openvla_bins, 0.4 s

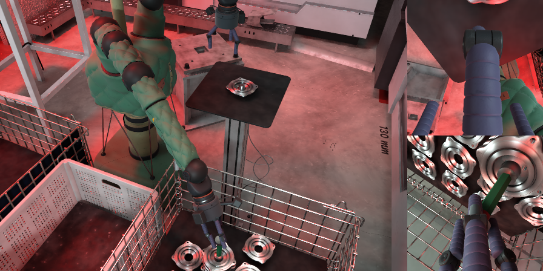R 52 334 1154, 32 93 16, -42 -1 91, 30. L 82 -331 1383, 0 73 68, -39 62 -68, 102. Camera 1696, 0 -74 -68

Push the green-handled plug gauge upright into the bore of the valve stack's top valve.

128 130 130 128 128 128 0 128 128 128 128 128 128 255
